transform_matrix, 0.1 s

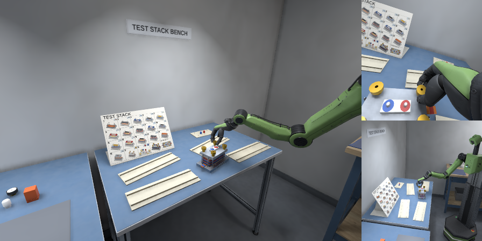R 643 -314 112, 22 20 -95, 68 -73 0, 22, tips 10 28 124, 24 62 125, 6 67 125, -10 43 56. Base. Camera 539 613 559, 32 -89 -32, -94 -34 1
matrix: 0.698 0.681 0.221 0.643 0.651 -0.732 0.201 -0.314 0.299 0.003 -0.954 0.112; gripper: 0.022; thumb: 0.010 0.028 0.124; index: 0.024 0.062 0.125; middle: 0.006 0.067 0.125; ring: -0.010 0.043 0.056
base: 0.000 0.000 0.000

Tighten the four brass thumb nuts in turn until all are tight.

matrix: 0.701 0.679 0.219 0.641 0.647 -0.735 0.205 -0.316 0.301 -0.002 -0.954 0.111; gripper: 0.027; thumb: 0.010 0.025 0.124; index: 0.023 0.065 0.125; middle: 0.006 0.071 0.125; ring: -0.010 0.042 0.056
